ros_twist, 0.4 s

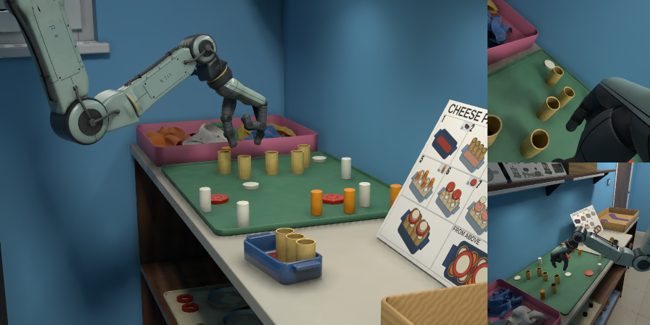R 627 -52 111, 0 0 -100, 93 -36 0, 28, tips 20 24 149, 20 89 150, 8 53 89, -13 48 80. Base. Camera -686 -1455 501, 66 71 -23, 73 -68 -2

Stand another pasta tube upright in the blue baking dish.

twist: {linear: {x: 0.037, y: 0.055, z: -0.026}, angular: {x: 0.00, y: 0.00, z: 0.04}}
gripper: {position: 0.027}
thumb: {thumb_x: 0.000, thumb_y: 0.000, thumb_z: 0.000}
index: {index_x: 0.000, index_y: 0.000, index_z: 0.000}
middle: {middle_x: 0.000, middle_y: 0.000, middle_z: 0.000}
ring: {ring_x: 0.000, ring_y: 0.000, ring_z: 0.000}
cmd_vel: {linear: {x: 0.000, y: 0.000}, angular: {z: 0.000}}
